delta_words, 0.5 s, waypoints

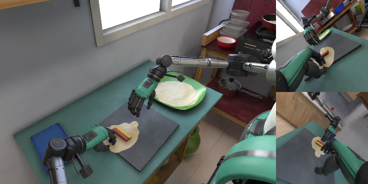R 21 544 524, -14 98 -15, -66 -20 -72, 62, tips 15 8 124, 21 85 125, 4 85 126, -12 86 122, -27 88 109. L -110 589 386, 24 93 28, -60 37 -71, 13, tips 15 -33 125, 23 -61 125, 7 -61 125, -10 -40 66, -21 -39 60. Base. Camera 611, 0 65 76, 100 0 0

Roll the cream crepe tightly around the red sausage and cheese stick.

R right 0 close 1t500500500i500500500m500500500r500500500l500499500 L left 3 up 3 near 1 tipnear 2 tipleft 1 open 8t500503500i500496500m499495500r500500500l500500500 B500500500
